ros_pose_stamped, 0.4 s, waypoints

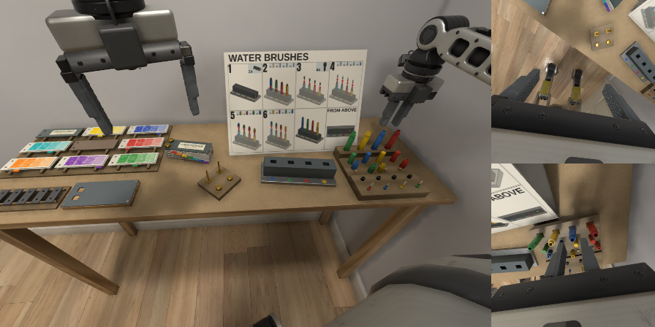R 389 -596 134, 0 0 -100, -35 -94 0, 25. L 403 -15 292, 0 0 -100, 0 -100 0, 110. Camera 114 -33 448, 65 -29 -71, -41 -91 0
right_pose: {position: {x: 0.3887, y: -0.5964, z: 0.1342}, orientation: {x: -0.984, y: 0.176, z: 0.002, w: 0.001}}
right_gripper: {position: 0.0255}
left_pose: {position: {x: 0.4031, y: -0.0153, z: 0.2922}, orientation: {x: 1.000, y: 0.001, z: 0.000, w: 0.000}}
left_gripper: {position: 0.1100}

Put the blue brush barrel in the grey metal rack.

right_pose: {position: {x: 0.3888, y: -0.5954, z: 0.0860}, orientation: {x: -0.984, y: 0.180, z: -0.002, w: 0.000}}
left_pose: {position: {x: 0.4030, y: -0.0156, z: 0.2922}, orientation: {x: 1.000, y: 0.001, z: 0.000, w: 0.000}}
